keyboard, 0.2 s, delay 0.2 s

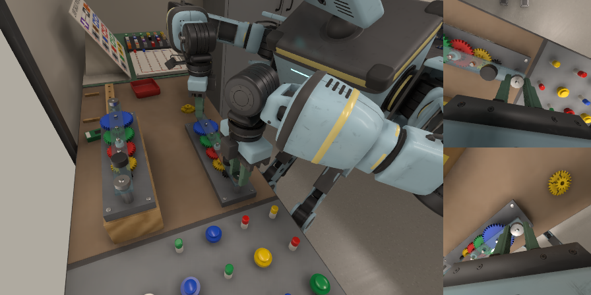R -48 382 599, 0 100 0, 6 0 100, 25. L 57 380 339, 0 100 0, 50 0 -87, 26. Base. Camera 458, 3 66 75, 100 -5 0

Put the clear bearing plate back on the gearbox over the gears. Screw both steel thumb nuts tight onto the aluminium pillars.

R> e9 x11 L> e5 x12
